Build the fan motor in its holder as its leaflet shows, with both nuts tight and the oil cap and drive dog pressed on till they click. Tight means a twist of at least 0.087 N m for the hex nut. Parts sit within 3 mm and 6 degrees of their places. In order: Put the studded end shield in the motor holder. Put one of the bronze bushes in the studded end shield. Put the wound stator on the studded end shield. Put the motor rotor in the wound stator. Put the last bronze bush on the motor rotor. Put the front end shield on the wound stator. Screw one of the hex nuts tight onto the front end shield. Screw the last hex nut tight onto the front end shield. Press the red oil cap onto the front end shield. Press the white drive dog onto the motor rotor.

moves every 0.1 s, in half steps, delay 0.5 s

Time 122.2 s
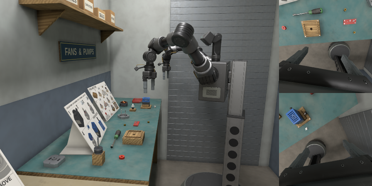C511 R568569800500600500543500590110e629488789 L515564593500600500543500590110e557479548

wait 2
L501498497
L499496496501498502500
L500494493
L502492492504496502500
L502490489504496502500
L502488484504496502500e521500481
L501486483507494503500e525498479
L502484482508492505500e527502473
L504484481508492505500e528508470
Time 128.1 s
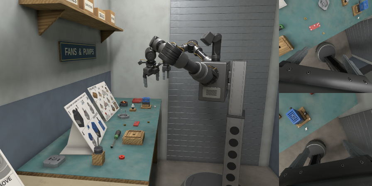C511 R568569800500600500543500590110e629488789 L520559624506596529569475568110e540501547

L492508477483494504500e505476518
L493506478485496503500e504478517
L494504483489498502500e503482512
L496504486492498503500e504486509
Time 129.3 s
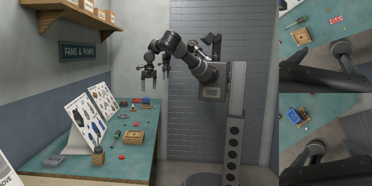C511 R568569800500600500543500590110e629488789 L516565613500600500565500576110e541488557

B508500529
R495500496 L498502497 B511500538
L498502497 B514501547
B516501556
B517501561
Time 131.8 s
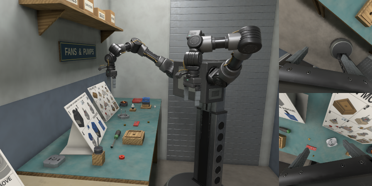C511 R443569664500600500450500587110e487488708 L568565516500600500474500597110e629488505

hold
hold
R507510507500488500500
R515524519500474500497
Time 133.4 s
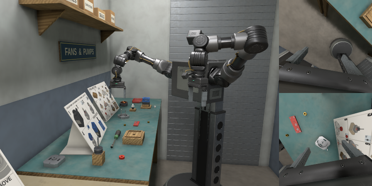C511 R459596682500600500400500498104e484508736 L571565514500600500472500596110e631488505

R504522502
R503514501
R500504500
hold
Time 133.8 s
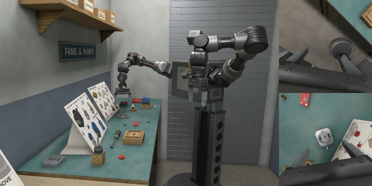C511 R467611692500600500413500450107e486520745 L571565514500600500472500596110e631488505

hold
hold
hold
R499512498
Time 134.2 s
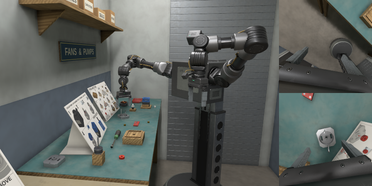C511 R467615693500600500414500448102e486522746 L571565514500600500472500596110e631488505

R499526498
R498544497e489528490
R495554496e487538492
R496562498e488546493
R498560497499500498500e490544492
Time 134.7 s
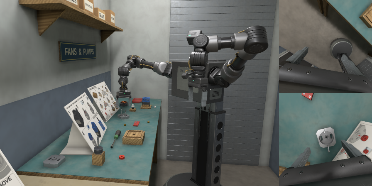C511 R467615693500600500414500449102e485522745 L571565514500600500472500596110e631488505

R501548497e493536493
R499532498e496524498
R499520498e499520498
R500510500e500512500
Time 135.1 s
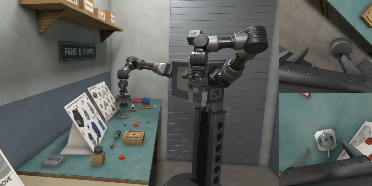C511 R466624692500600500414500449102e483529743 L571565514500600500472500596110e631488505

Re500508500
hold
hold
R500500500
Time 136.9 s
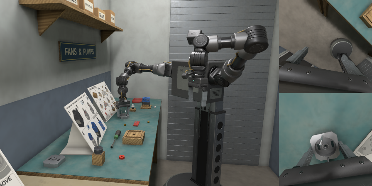C511 R466633692501600500414500449080e482536743 L570565514500600500472500596110e631488505

hold
hold
hold
hold
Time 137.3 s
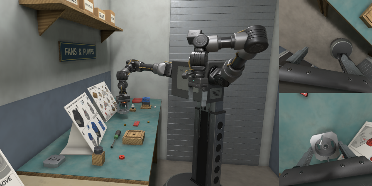C511 R466621692500600500414500449080e484531745 L571565514500600500472500596110e631488505

R503490486501502502500
R506478470501506502500
R511460443500510500500e479462454
R516450422500512500500e473446434
R518446403500516500500e469446415
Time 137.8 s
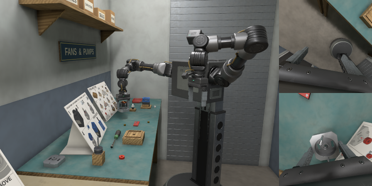C511 R466620692501600500414500449080e484531745 L571565514500600500472500596110e631488505

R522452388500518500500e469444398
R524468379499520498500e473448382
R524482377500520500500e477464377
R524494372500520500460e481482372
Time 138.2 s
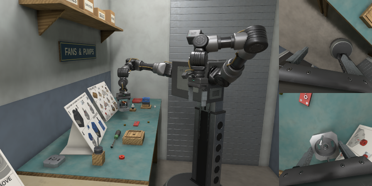C511 R468614684500600500412500453080e480524737 L570565515500600500472500596110e631488505

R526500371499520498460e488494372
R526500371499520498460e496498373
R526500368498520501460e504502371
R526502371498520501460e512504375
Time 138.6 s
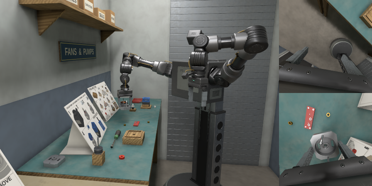C511 R473605657500600501405500467070e475514713 L571565514500600500472500596110e631488505

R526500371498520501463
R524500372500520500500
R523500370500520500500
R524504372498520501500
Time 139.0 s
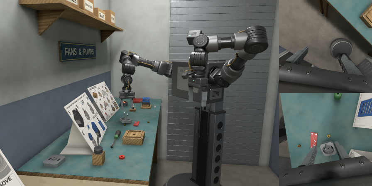C511 R478606633501600501402501480044e474513685 L571565514500600500472500596110e631488505

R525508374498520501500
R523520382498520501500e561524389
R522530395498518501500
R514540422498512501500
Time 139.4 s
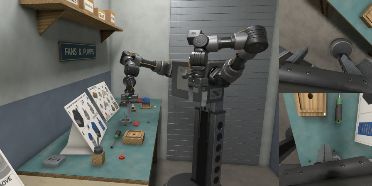C511 R484606606500600501400500495000e480515659 L571565514500600500472500596110e631488505

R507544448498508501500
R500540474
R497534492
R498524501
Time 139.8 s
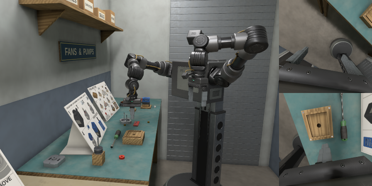C511 R489609581500600501400500509000e493521636 L571565514500600500472500596110e631487505

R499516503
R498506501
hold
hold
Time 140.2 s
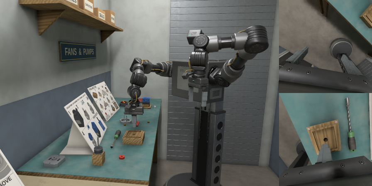C511 R491617571500600500401500514000e498528628 L571565514500600500472500596110e631488505

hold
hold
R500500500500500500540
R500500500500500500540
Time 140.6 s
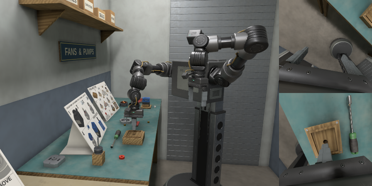C511 R491620571500600500401500514000e498530628 L571565514500600500472500596110e631488505

R501500502500500500540
R501500502500500500540
R500500500500500500540
R500500500500500500540
R500500500500500500540
R500498500500500500527
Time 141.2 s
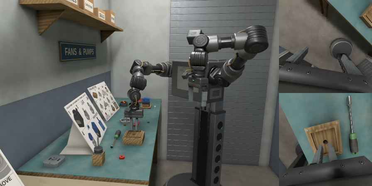C511 R491620571500600500401500514032e498530629 L571565514500600500472500596110e631488505

hold
hold
hold
hold
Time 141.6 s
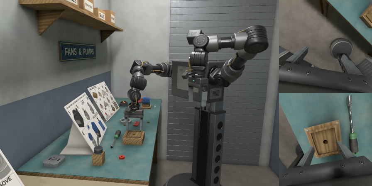C511 R491620571500600500401500514089e498530628 L571565514500600500472500596110e631488505

R498486501
R499470503
R498450508
R496436519500498500500
R491438542500494500500e475444545
R487452571500490500500e463436567
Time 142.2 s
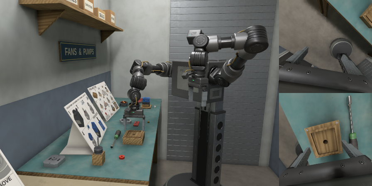C511 R491620571500600500401500514102e498529629 L571565514500600500472500596110e631488505

R481472603502486499500e449446593
R477486622502482499500e439462611
R475498633500480500500e440478620
R474502636500478500500e448484625
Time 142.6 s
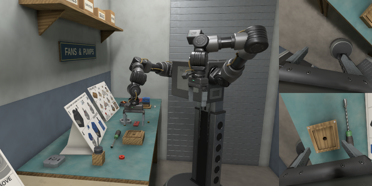C511 R490609573500600500401500513102e495520634 L571565514500600500472500596110e631488505

R474500636502478499500e458488626
R475496633502480499500e469488625
R475498633502480499500e478490627
R475500633502480499500e483504631
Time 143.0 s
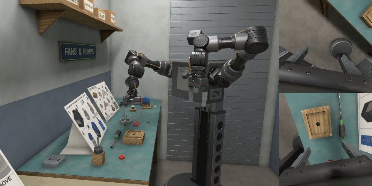C511 R486603595499600500400499502102e483511655 L571565514500600500472500596110e631488505

R474506632502480499500
R475516626502480499500
R479528602500484500500
R484538582500488500500
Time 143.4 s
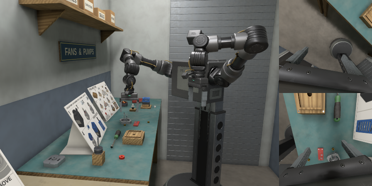C511 R480603623499600500401499487102e476509682 L571565514500600500472500596110e631488505

R491540552502492499500
R495534525
R498524508
R501516502
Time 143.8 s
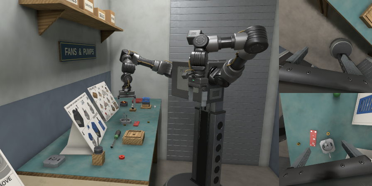C511 R474606651500600500404499472102e474513707 L571565514500600500472500596110e631488505

R500508500
hold
hold
hold
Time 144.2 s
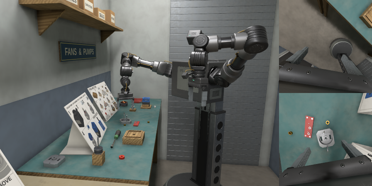C511 R473613659500600500405500468102e474518713 L571565514500600500472500596110e631488505

hold
R500508500e501498497
R501518502
R501530502
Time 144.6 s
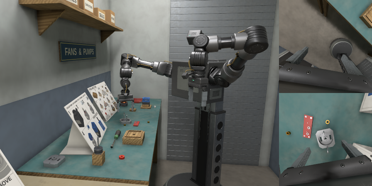C511 R473615659500600500405500468102e473519713 L571565514500600500472500596110e631488505

R500542500
R499550503
R497548502498502501500
R498546501
R499544503e495544503
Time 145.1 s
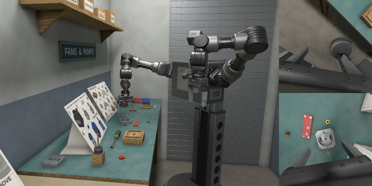C511 R473619659500600500405500468102e473520712 L571565514500600500472500596110e631488505

R500536500e496540501
R500524500
R500514500
R500508500
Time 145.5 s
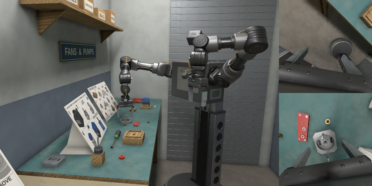C511 R472628659500600500405500469102e472527711 L571565514500600500472500596110e631488505

R500502500
hold
hold
R500500500
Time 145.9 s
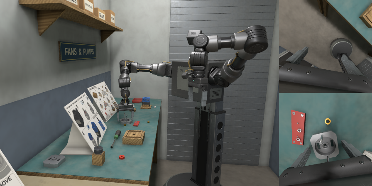C511 R472634659500600500405500469102e471533711 L571565514500600500472500596110e631488505

hold
R500500500500500500460
R500500500500500500460
R500500500500500500460
R500500500500500500460
R500500500500500500490
R500500500500500500490
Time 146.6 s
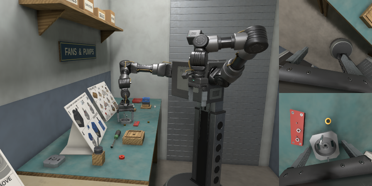C511 R472634659500600500405500469102e471533711 L571565514500600500472500596110e631488505

R500492500500500500490
R500478500
R500458500
R502438499
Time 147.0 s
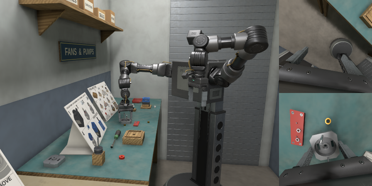C511 R472634659500600500405500469080e471533711 L571565514500600500472500596110e631488505

R502434499
R500448500
R500470500
R500486500
hold
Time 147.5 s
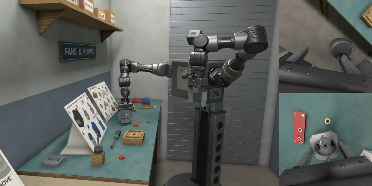C511 R472629659500600500405500469080e472529713 L570565514500600500472500596110e631488505

hold
hold
R502490489500502500500
R506478472500504500500
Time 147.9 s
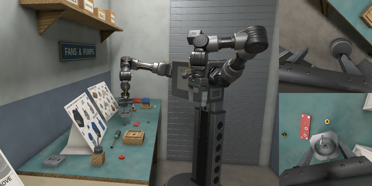C511 R472620659500600500405500469080e472525714 L571565514500600500472500596110e631488505

R508462447500508500500e498470449
R514452426500512500500e497462430
R520448406500514500500e499462410
R523452392500516500500e503468398
R524466384500518500500e508480387
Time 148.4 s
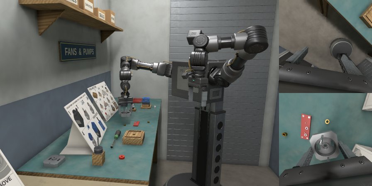C511 R473618658500600500405500470080e472523712 L571565514500600500472500596110e631488505

R525480381500518500500e513490384
R526490378500518500500e518498381
R526496378500518500500e528492379
R526500375498518501500e538488379
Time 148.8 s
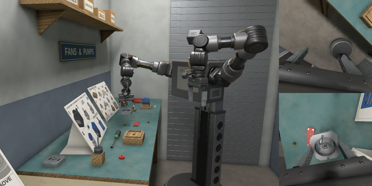C511 R477608638500600500402500480080e472516695 L571565514500600500472500596110e631487505

R524498377498516501500e546496384
R524502377498518501500e550512386
R522510380498518501500e554522388
R519522390498516501500e556530396
